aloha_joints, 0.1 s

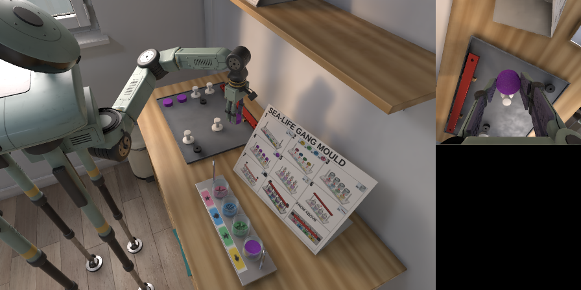R joints -52 108 74 98 70 103 14, 712 3 146, 0 0 -100, -90 -43 -1, 46. Torso joints 616. Base. Camera 308 -754 853, 27 64 -72, 92 -40 -1
[-0.911, 1.877, 1.294, 1.703, 1.229, 1.791, 0.252, 0.38, 0.616, 0.000, 0.000, 0.000]

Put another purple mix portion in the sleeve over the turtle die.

[-0.850, 1.926, 1.249, 1.716, 1.163, 1.813, 0.193, 0.34, 0.616, 0.000, 0.000, 0.000]
